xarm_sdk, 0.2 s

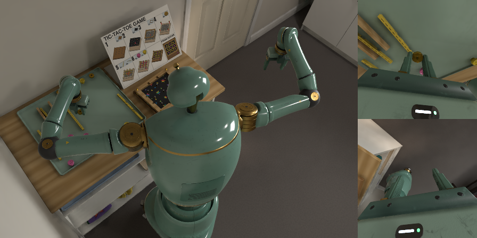R 405 -509 204, 0 0 -100, -17 -99 0, 75. L 406 462 84, 0 0 -100, -36 -93 0, 26. Base. Camera -499 257 1386, 50 -17 -85, -23 -97 5
right.set_servo_cartesian([404.8, -509.3, 203.5, 180.0, -0.2, -9.8])
right.set_gripper_position(582)
left.set_servo_cartesian([406.3, 462.2, 83.9, -179.9, 0.2, -20.9])
left.set_gripper_position(203)
base.move(0.0, 0.0, 0.0)

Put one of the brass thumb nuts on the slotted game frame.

right.set_servo_cartesian([404.8, -509.4, 203.6, 180.0, -0.2, -9.8])
left.set_servo_cartesian([418.7, 426.7, 84.4, -180.4, 0.1, -11.9])
left.set_gripper_position(168)
base.move(0.0, 0.1, 0.0)
